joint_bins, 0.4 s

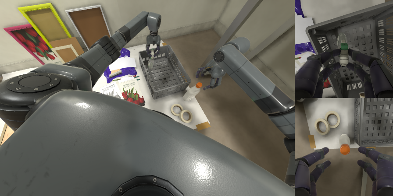R joints 56 43 -67 105 66 -94 12, 619 -156 298, 0 0 -100, 72 69 0, 84, tips 22 -52 176, 22 51 176, -22 51 176, -22 -51 176. L joints 58 27 -45 39 -129 85 -59, 773 311 224, 0 0 -100, 48 -88 0, 13, tips 23 16 175, 22 -16 174, -22 -17 175, -22 17 174. Torso joints 80. Camera 98 26 879, 36 18 -92, 45 -89 0

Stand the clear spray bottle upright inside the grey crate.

128 129 128 129 128 128 128 142 128 128 128 128 128 128 128 128 128 128 128 128 129 131 128 135 131 134 130 0 127 128 127 129 128 128 129 128 128 128 127 128 128
